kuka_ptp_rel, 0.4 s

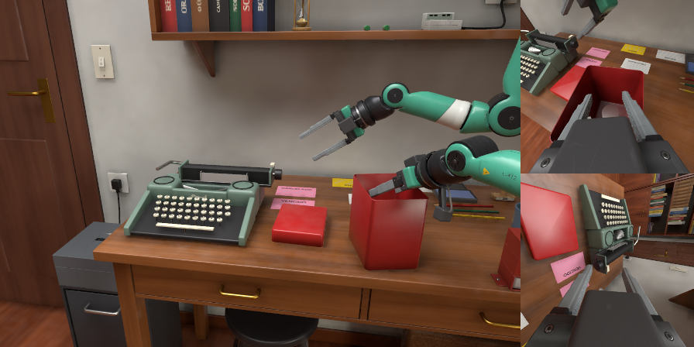R joints 1 2 103 9 -50 -95, 475 -175 205, 81 11 -58, 58 -2 81, 56. L joints -43 -18 110 5 -38 -6, 263 -66 156, 55 -60 -58, -73 -68 0, 56. Torso joints 386. Base. Camera 205 765 497, 38 -85 -36, -92 -40 -1

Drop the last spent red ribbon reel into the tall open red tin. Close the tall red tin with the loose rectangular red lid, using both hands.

R: PTP_REL {A1 0.53, A2 2.39, A3 -8.02, A4 0.57, A5 1.28, A6 -3.35}
L: PTP_REL {A1 0.54, A2 0.15, A3 12.49, A4 -0.47, A5 -12.64, A6 0.76}
